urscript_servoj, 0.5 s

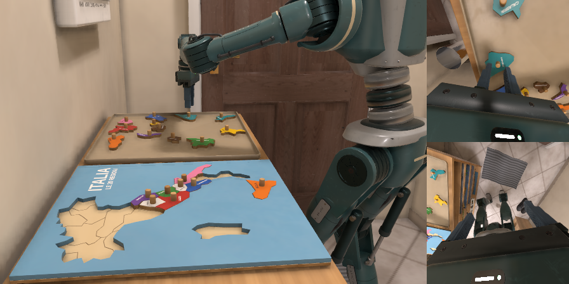R joints 96 34 -61 118 -69 115 -90, 331 -120 332, 0 0 -100, 0 -100 0, 110. L joints 62 41 -62 75 -112 93 69, 545 287 62, 1 0 -100, -65 76 0, 27. Torso joints 444. Base. Camera -607 1014 375, 77 -55 -32, -59 -81 0
servoj([1.6725, 0.5946, -1.0662, 2.0657, -1.2021, 2.0117, -1.5651]) # right
rq_move(0) # right
servoj([1.0900, 0.7074, -1.0887, 1.3138, -1.9596, 1.6162, 1.2123]) # left
rq_move(192) # left
set_torso([0.444])
set_base([0.000, 0.000, 0.0000])

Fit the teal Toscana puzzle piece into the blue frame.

servoj([1.6714, 0.5951, -1.0668, 2.0663, -1.2029, 2.0111, -1.5652]) # right
servoj([1.0856, 0.7050, -1.0909, 1.3056, -1.9626, 1.6079, 1.2076]) # left
